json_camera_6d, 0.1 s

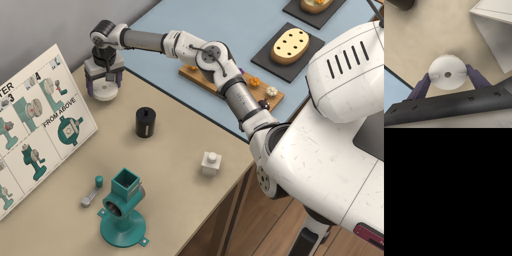R -273 -126 1994, -11 63 77, -87 32 -38, 83. Base. Camera 1532, 11 -63 -77
{"arm": {"position": [-0.273, -0.126, 1.994], "rotation": [0.487, 0.708, -0.512, -0.867, 0.319, -0.382], "gripper": 0.083}, "base": [0.000, 0.000, 0.000]}

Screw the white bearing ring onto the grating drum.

{"arm": {"position": [-0.272, -0.130, 1.987], "rotation": [0.487, 0.709, -0.510, -0.867, 0.319, -0.383], "gripper": 0.079}, "base": [0.000, 0.000, 0.000]}
